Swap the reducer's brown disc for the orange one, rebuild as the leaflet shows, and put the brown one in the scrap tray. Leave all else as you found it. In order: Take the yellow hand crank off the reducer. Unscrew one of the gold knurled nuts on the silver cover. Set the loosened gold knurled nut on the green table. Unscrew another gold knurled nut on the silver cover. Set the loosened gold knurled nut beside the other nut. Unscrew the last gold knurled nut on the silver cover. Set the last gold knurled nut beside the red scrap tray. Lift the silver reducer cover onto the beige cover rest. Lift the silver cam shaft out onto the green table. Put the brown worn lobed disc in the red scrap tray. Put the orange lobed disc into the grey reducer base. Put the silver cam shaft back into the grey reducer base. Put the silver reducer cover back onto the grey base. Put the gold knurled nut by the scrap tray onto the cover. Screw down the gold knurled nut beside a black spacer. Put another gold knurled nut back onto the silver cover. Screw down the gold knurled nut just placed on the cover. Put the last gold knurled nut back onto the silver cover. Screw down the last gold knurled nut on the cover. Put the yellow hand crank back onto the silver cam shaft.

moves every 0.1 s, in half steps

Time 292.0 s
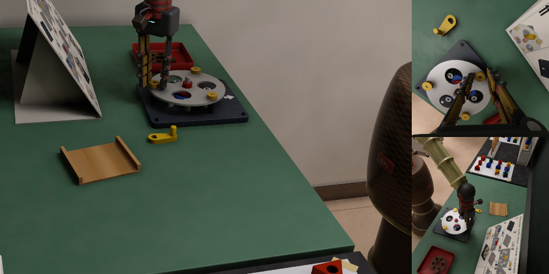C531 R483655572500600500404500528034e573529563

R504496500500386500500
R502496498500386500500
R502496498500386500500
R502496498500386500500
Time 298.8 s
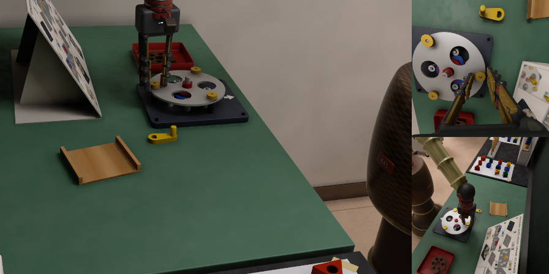C531 R483655572500600500414500449034e573529563

R502496498500386500500
R504496500500386500500
R504496500500386500500
R502496498500386500500
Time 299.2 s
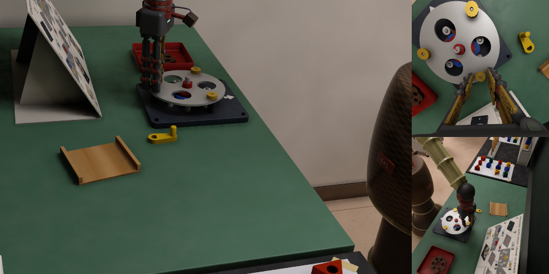C531 R483655572500600500470500405034e573529563

R502496498500386500500
R502496498500386500500
R502496500500386500500
R502496498500386500500
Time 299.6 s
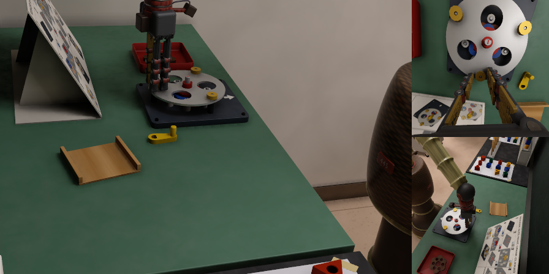C531 R483655572500600500558500418034e573529563

R502496498500386500500
R504496498500386500500
R504496498500386500500
R504496498500386500500
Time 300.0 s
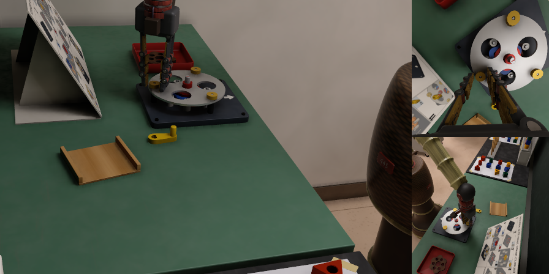C531 R483655572501600500599499487034e573529563

R502496498500386502500
R502496500500386502500
R502496500500386500481
R502496500500386500500
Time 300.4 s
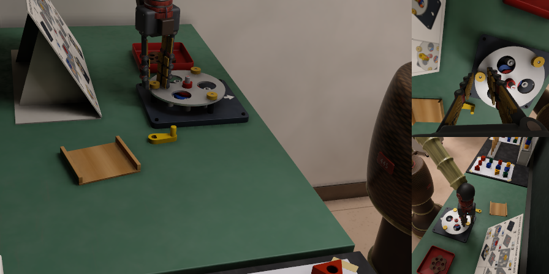C531 R483655572500600500577500564034e573529564

R502496498500394500500
R504496498500432500500
hold
hold
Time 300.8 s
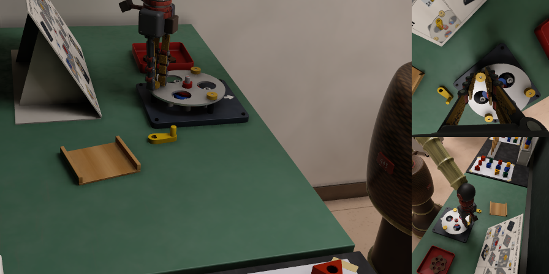C531 R483655572500600500536500593024e573529563

hold
hold
hold
R504496500500546500500
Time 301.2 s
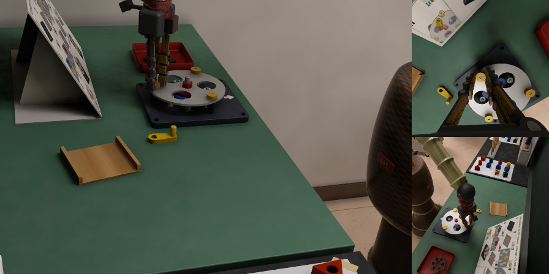C531 R483655572500600500536500593023e573529563

R504496500500592500500
R504496500500614500500
R504496498500614500500
R504496498500614500500
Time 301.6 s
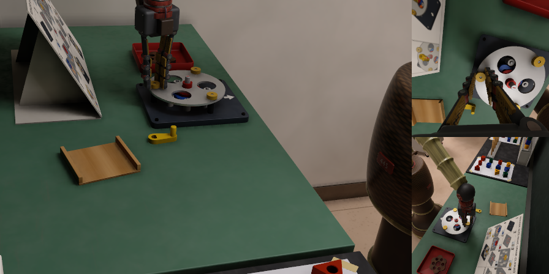C531 R483655572500600500589500546023e573529564

R504496498500614500500
R504496498500614500500
R504494498500614500500
R502494498500614500500
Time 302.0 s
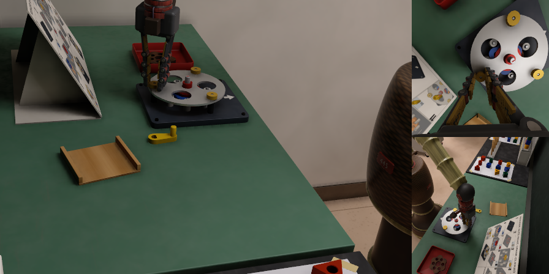C531 R483655572500600500594500466023e573529564

R502494498500614500500
R502494498500614500500
R502494498500614500500
R502494498500614500500
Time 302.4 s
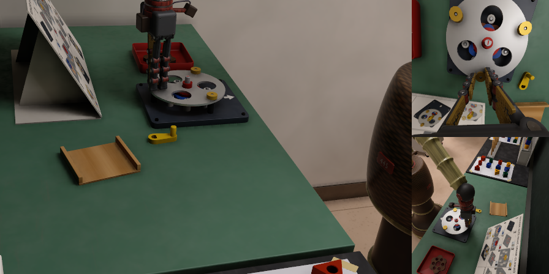C531 R484655572500600500540500408023e573529564

R500494498500614500500
R500494498500614502500
R500494498500614502500
R500494498502614502500
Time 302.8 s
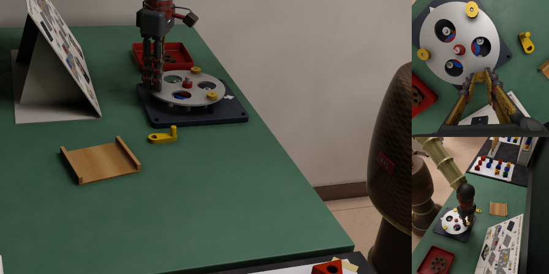C531 R484655572500600500460500408023e573529563

R500494498500614502500
R500494498500616502500
R500494500500616502500
R500494500500614502500
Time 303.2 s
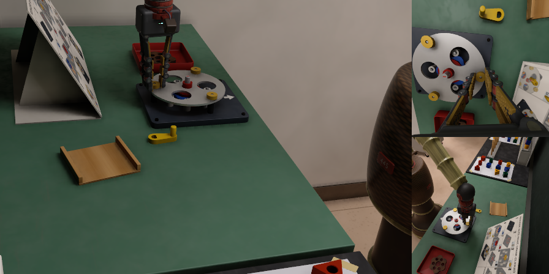C531 R484655572500600500405500468023e573529563

R500494500500614500500
R500494500500614500500
R500494500502614502500
R502494500502614502500
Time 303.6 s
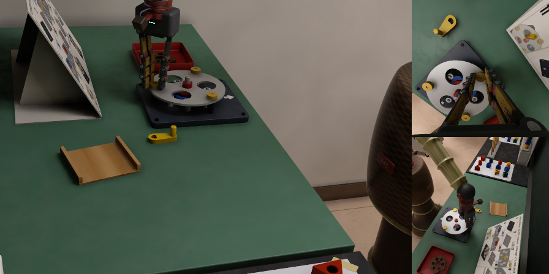C531 R484655571501600500412501547023e573529563

R502494500500614502514
R502494500500614502511
R502494500502606500500
R502494500502568500500
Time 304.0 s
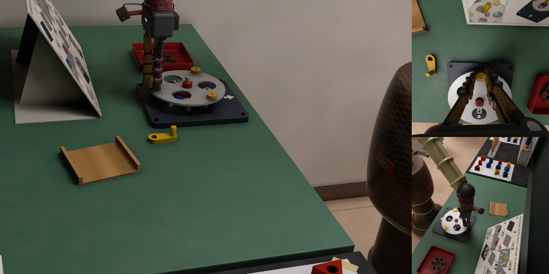C531 R483655572500600500473500596024e573529563

R502494500500520500500
R504498500500460500500
R504498498500412500500
R504498498500390500500
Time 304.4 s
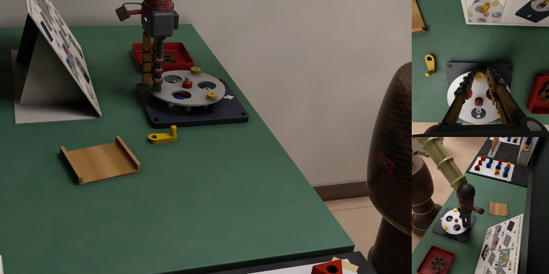C531 R483655572500600500455500589034e573529563

R504496498500386500500
R504496498500386500500
R502496498500386500500
R502496498500386500500
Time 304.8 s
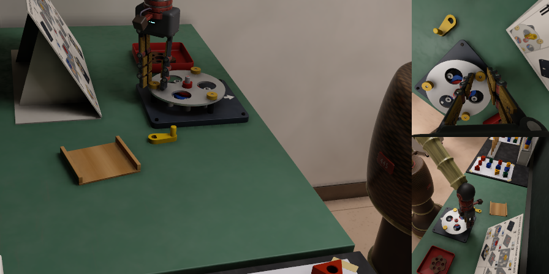C531 R483655572500600500404500528034e573529563

R502496500500386500500
R504496500500386500500
R504496500500386500500
R502496498500386500500
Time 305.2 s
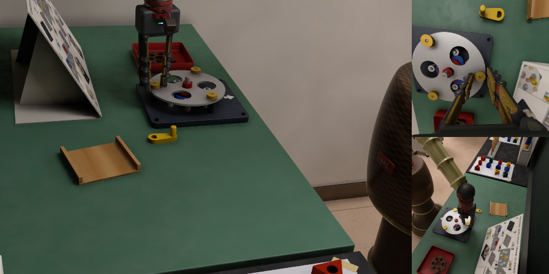C531 R484655572500600500414500449034e573529563

R502496498500386500500
R502496498500386500500
R502496498500386500500
R502496498500386500500
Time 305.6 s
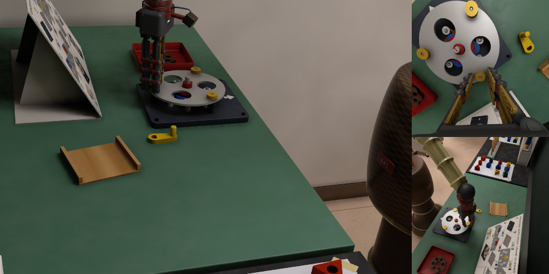C531 R483655572500600500480500402034e573529563

R504496500500386500500
R504496500500386500500
R502496498500386500500
R502496498500386500500
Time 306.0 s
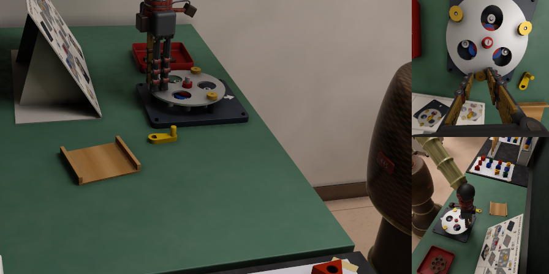C531 R483655572500600500558500418034e573529564

R502496498500386500500
R504496498500386502500
R502496498500386502500
R504496500500386500500
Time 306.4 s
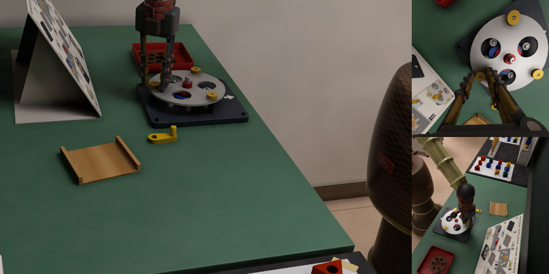C531 R483655572500600500599500487034e573529563

R502496500502386500500
R502496498500386500500
R502496498500386500481
R502496498500386500500
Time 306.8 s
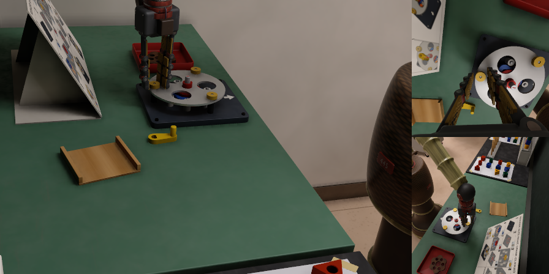C531 R483655572500600500577500564034e573529563

R504496498500394500500
R504496498500432500500
hold
hold
